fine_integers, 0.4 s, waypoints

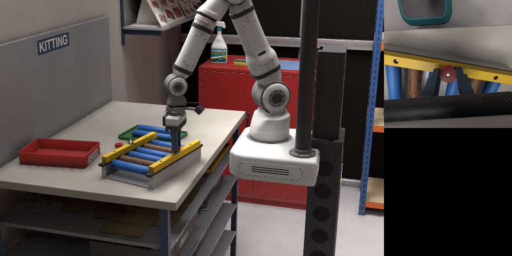R 360 182 102, 0 0 -100, -4 100 0, 29. Base. Camera -233 2004 780, 27 -91 -30, -96 -28 0
35995,18183,10151,-580,31383,39,2887,0,0,0

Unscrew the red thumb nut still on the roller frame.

36029,18093,10132,-578,31382,49,4387,11,-1,-2
